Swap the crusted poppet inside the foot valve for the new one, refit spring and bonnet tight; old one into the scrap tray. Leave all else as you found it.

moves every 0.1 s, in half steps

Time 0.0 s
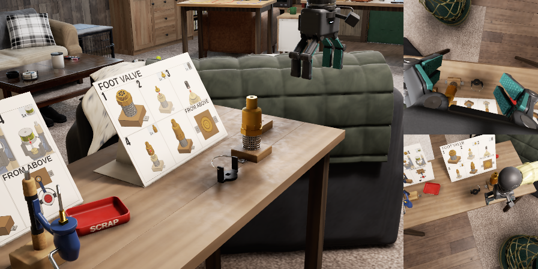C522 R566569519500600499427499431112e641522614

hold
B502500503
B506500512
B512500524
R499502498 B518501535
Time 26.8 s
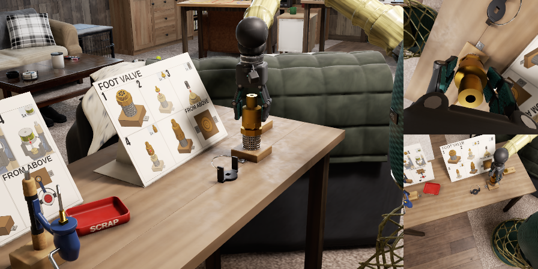C522 R533612572500600500409500541065e581515676

R502498499501604502500
R500500500501606502500
R500500500500606500500e509468481
R500498500500606500500
R500498500500606500500
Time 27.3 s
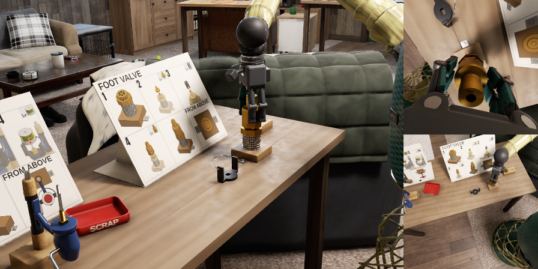C522 R533612572500600500484500599065e583505671

R502498499502606499500
R500500497502610499500
R499498498501612502500e512454465
R500498500501604502480
R500498500500566500500
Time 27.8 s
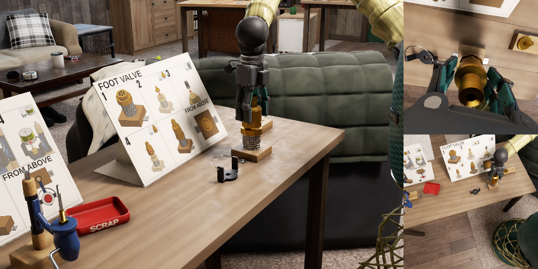C522 R533611572500600500574500567062e587493662

R500500500500526500500
hold
R500500500500492500500
R500500500500452500500
R500500500500410500500
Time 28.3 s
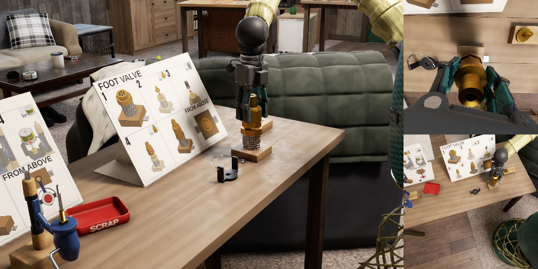C522 R533611572500600500573500569055e587493662

R502500499500390500500
R502500499499388498500
R502500499499390498500
R502500499499392498500
R502500499499392498500
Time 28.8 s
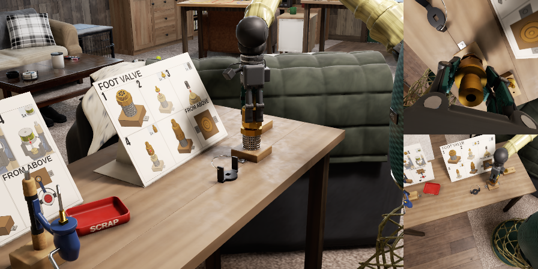C522 R533611572500600501480499598055e583505671

R502500499499392498500
R502500499497392500500
R502500499497394500500
R502500499499394498500e490542521
R502500499500394497500
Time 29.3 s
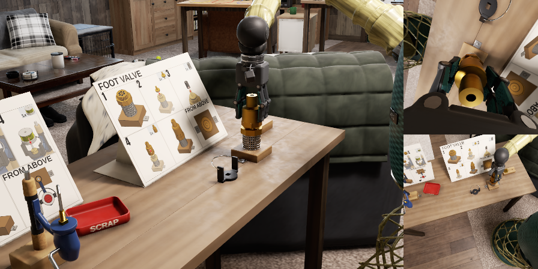C522 R533611572499600500407499536055e581515677

R502500499499394498500
R502498499499394498500
R502498499500392497500
R502498499500392497500
R502496499500394497500e491532511
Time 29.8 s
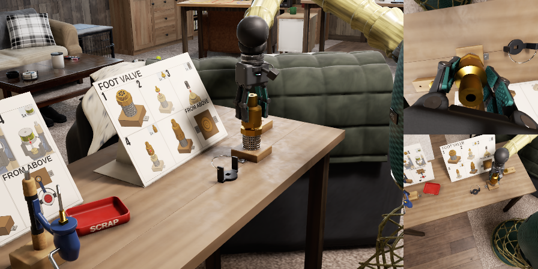C522 R533611572499600500419499441055e579523680

R502496499500394497500
R502496499502394499500
R502494499502392499500
R502494499502394499500
R502494499500394500500
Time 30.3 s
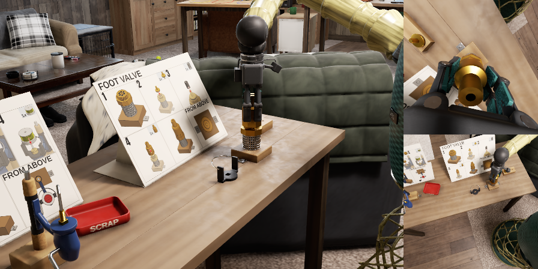C522 R533610572500600500505500400055e577530682

R502496499500394500500e496526508
R502496499500396500500
R500496500500400500500
R499496498499436498500
R500498500500476500500
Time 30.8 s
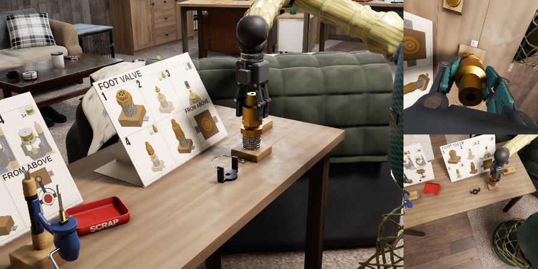C522 R533610572500600500579500439055e576536684

hold
hold
R500490497
R500484497
R502470499
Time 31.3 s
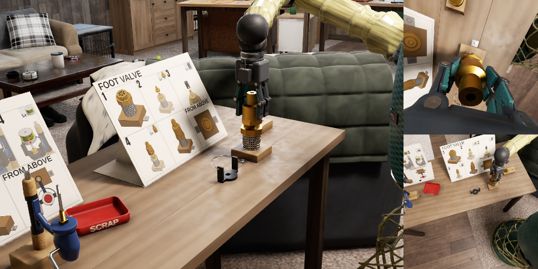C522 R533609572500600500580500440055e577535684

R500456500
R499454498
R499464498
R502476499
R502486499
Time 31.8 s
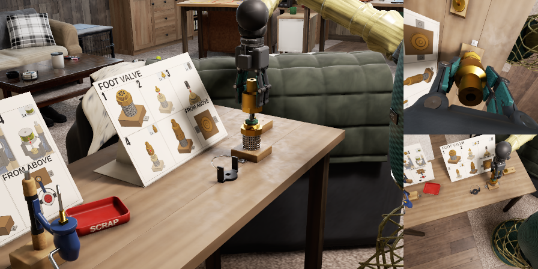C522 R533599572500600500580500440055e579531684

R502492499
hold
hold
hold
R503490500500504500500
R509484506500510500500
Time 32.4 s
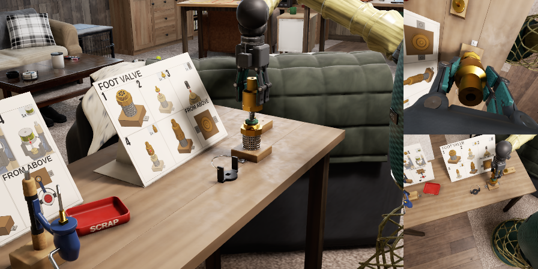C522 R534598572500600500580500439055e579530684

R528484522500522500500
R546490538500532500500e546506538
R555504547500536500500
R555520547502536499500
R553534544500538497500
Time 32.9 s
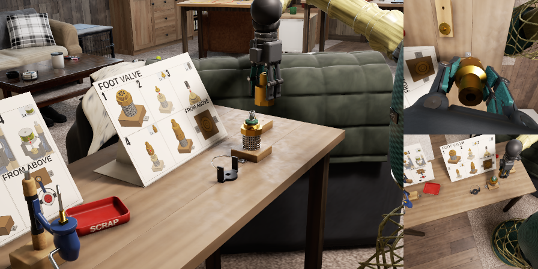C522 R545599582499600500560500420055e591532694

R550542540500538497500
R545550537502538499500
R537556532502538499500
R530562525500540500500
R527566520500538500500
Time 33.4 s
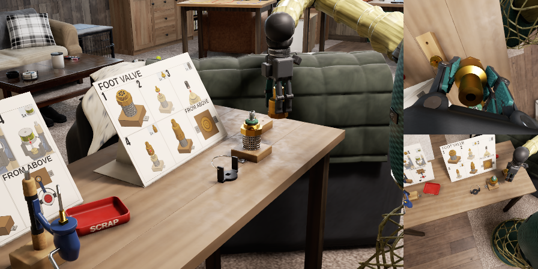C522 R555613592500600500527500404055e601540703

R520570515500538500500e510536515
R515570511500538500500e502540510
R509566506500534500500
R504558502501528502500
R503540500501516502500
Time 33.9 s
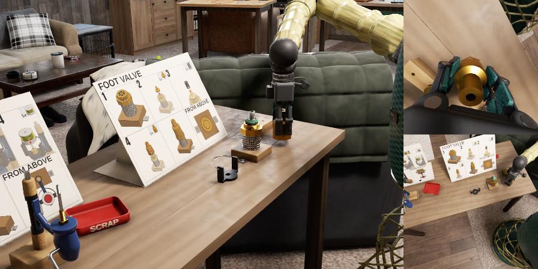C522 R559632595500600500495500400055e601549705

R502518499
R502504499500500500500
hold
hold
hold
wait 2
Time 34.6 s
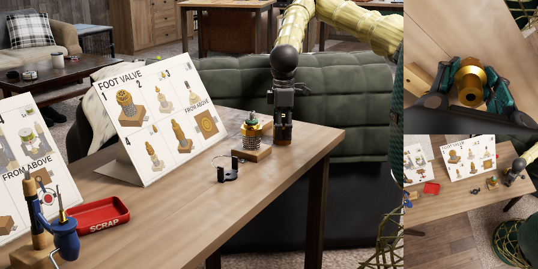C522 R559635595500600500493500400055e601550705

hold
R502498499500500500515
hold
hold
hold
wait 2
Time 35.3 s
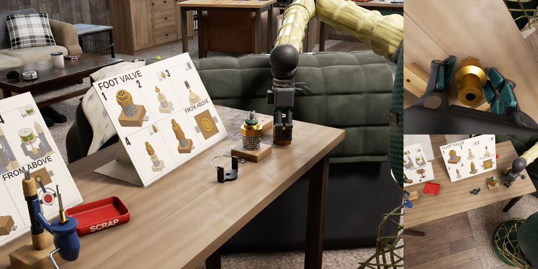C522 R559635595500600500493500400070e601550705

R499482498
R499460498
R498428497
R494404492
R480396482e497454485
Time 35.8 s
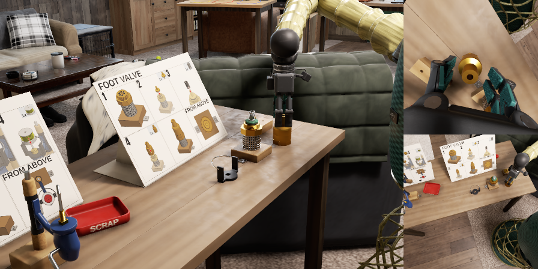C522 R559621594500600500493500400070e604543705

R464402469e476450473
R447416456e453446457
R434430444
R424448433
R422470430
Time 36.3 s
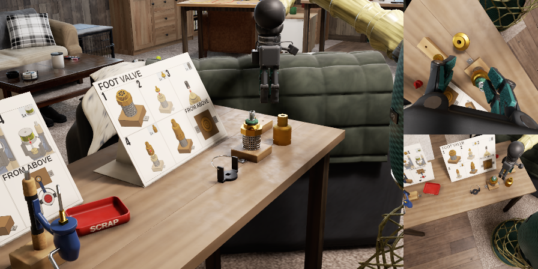C522 R544600582500600500493500400070e591530692

R433496442
R449514458
R472518478
R491514491
R502508499
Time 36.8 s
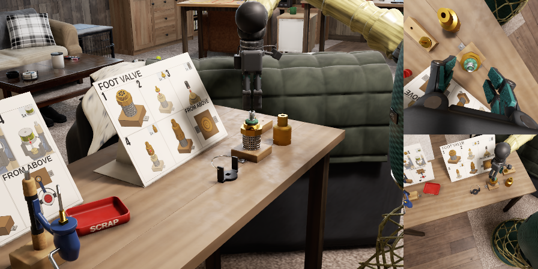C522 R533602572500600500493500400070e579527682

hold
hold
hold
R498510501500500500462
R496524501
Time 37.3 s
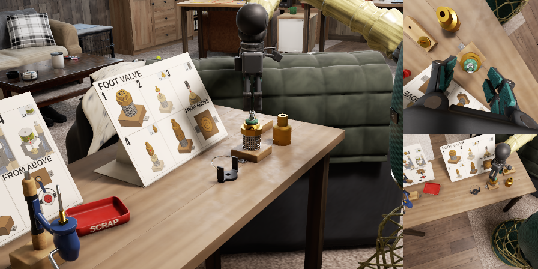C522 R533603572500600500493500400060e579527682

R497534500
R500536500
R502526499
R500514500
hold
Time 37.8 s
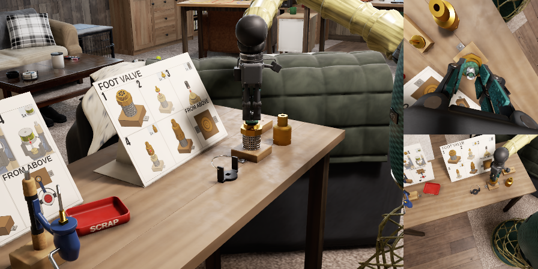C522 R533610572500600500493500400032e577530682

hold
R500500500500500500479
hold
hold
hold
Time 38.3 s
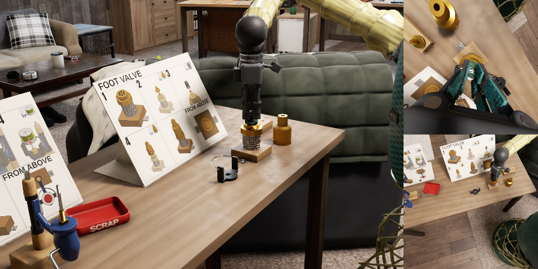C522 R533610572500600500493500400014e577530682

hold
hold
R500482497
R500466497
R501454492e505486497
R505454482
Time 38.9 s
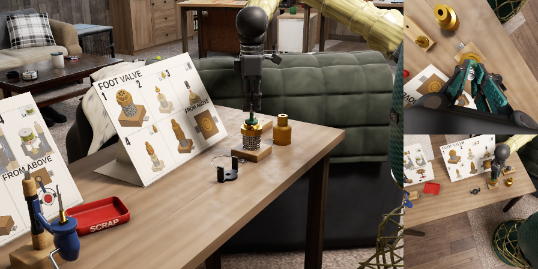C522 R533603571500600500493500400014e578528682

R509482457
R515516434
R519544419
R518560417500500500500
R517572423
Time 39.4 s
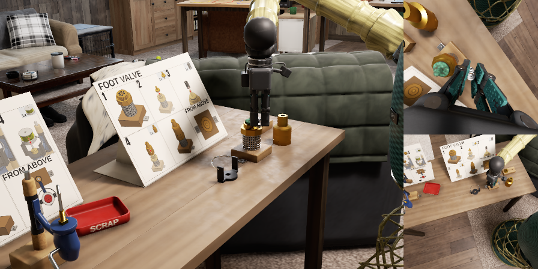C522 R537611553500600501493501400014e566525668

R516580428
R514588439e440536442
R512590450e446546450
R509582467e459540463
R506566484e474532477
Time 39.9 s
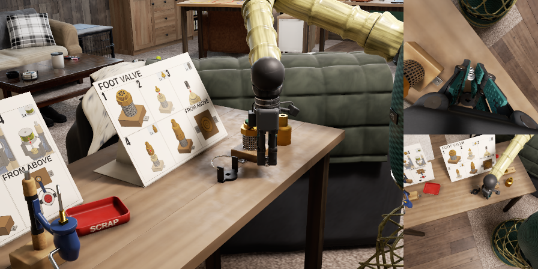C522 R541634540501600501493501400014e551533653

R503542493
R500522500
hold
hold
hold
hold
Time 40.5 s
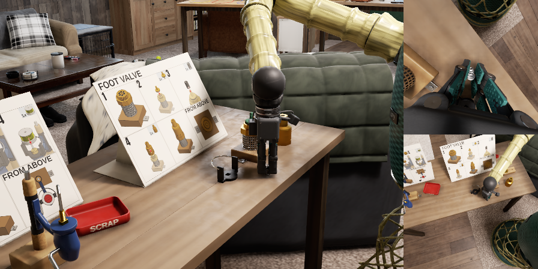C522 R541638539500600500493500400014e550536652

R500500500500500500518
hold
hold
hold
hold
hold
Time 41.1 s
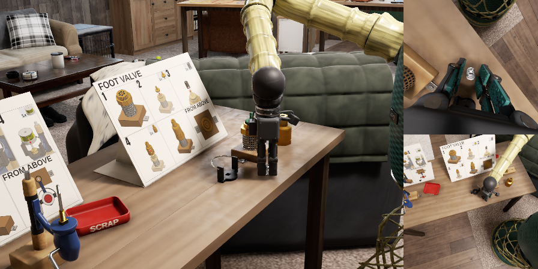C522 R541638539500600500493500400032e550536652

R502482499
R500462500
R499432506
R498412514
R491404533
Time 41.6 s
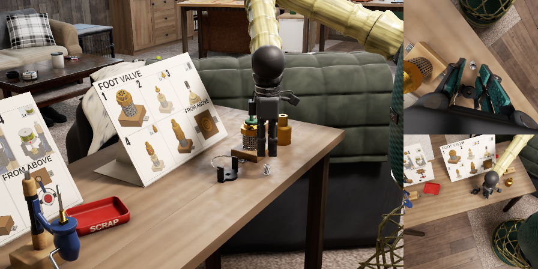C522 R540622542500600500493500400032e554529655

R488408552500500500494
R485418569e560484565
R482430579
R479442585
R480456590
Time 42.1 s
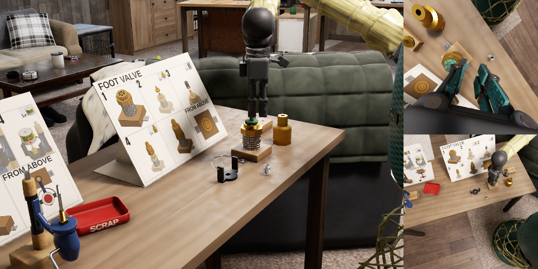C522 R535602562500600499493499400026e571525673

R483484577
R487512558
R492538530
R499548508
R500540500
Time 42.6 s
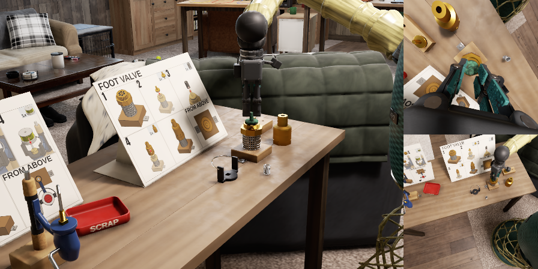C522 R533609572500600500493500400026e578530683

R499520498
hold
R502502499
R502500499500500500474
hold
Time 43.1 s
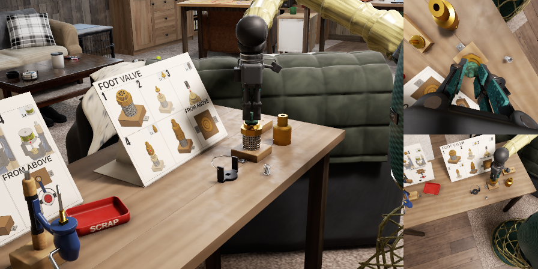C522 R533610572500600500493500400020e577530682

hold
hold
hold
hold
R500484500
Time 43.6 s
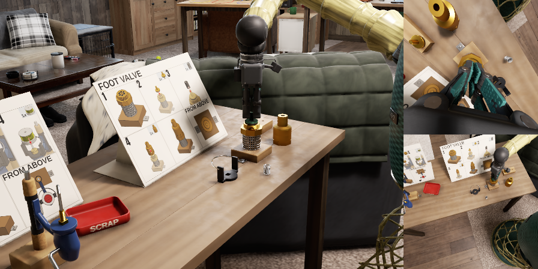C522 R533610572500600500493500400004e577530682

R499468498
R494458495
R485458486501500502500e494484487
R460470464501500509500e473484468
R441486444502500510500
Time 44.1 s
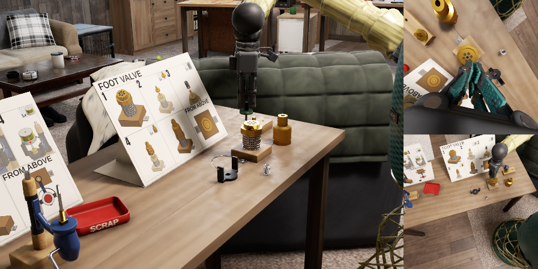C522 R527601567497600501493500400004e576526679

R429498433501500512500
R424502429501500512500
R424504429500500514500
R421506426500500514500
R421508426500500514500
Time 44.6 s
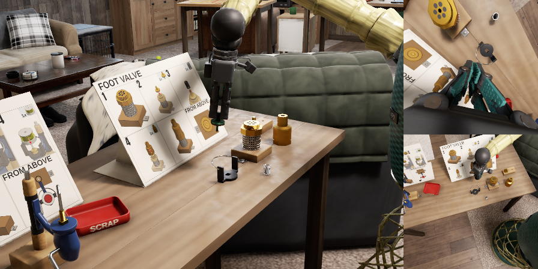C522 R507602548487599502492501400004e560523659

R422508427500500514500
R424510429500500514500
R422510427500500514500
R422512427500498514500
R422514427500498514500
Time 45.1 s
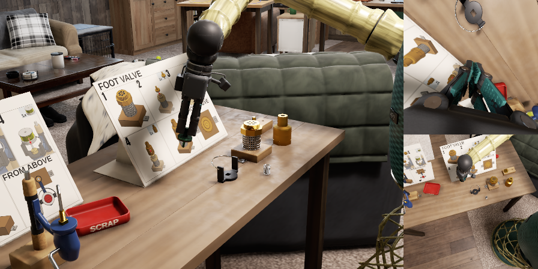C522 R487605528476597502493501400004e548523638

R424514429500500514500
R421514429500500514500
R421516429500500514500
R424516429500500514500e468528420
R424518429500500514500e472530417
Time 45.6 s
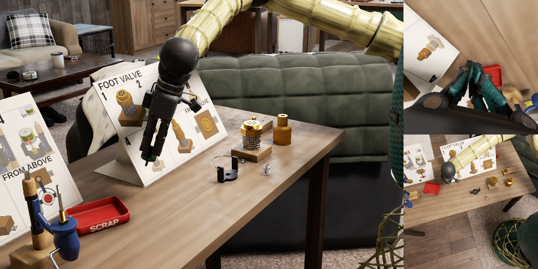C522 R466610509466594503493501400004e539528615

R424520429500500514500
R424520429500500514500
R424522429500498514500
R425524431500498514500
R430530434500500514500
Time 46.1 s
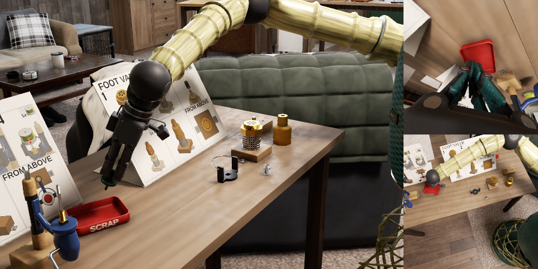C522 R446616490456590504493500400004e533537591

R441530446502500513500
R458528461500500510500
R476520480500500507500
R491514494
hold
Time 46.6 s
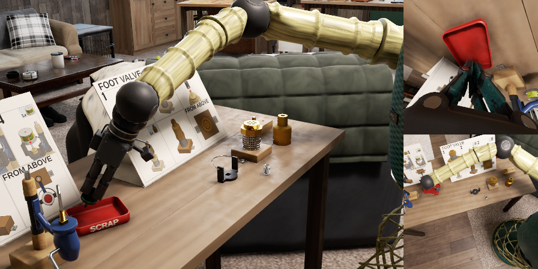C522 R438622483451587504492501400004e532545578

hold
hold
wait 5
R499512508498500501500
R500526514
R499536513
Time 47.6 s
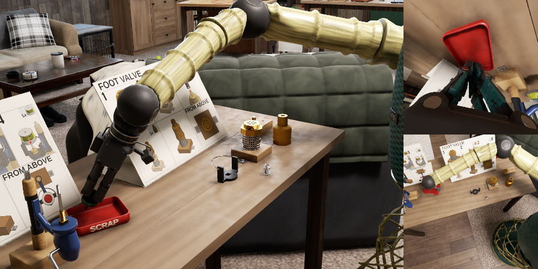C522 R438625484450587504493500400004e531546580

R499536506
R500528500
R501516502
R501504502
hold
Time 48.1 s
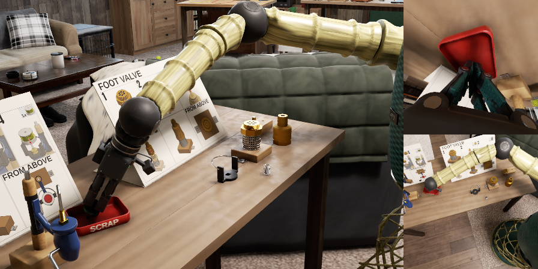C522 R438631485450586503493500400004e531549580

hold
R500502500500500500540
hold
hold
hold
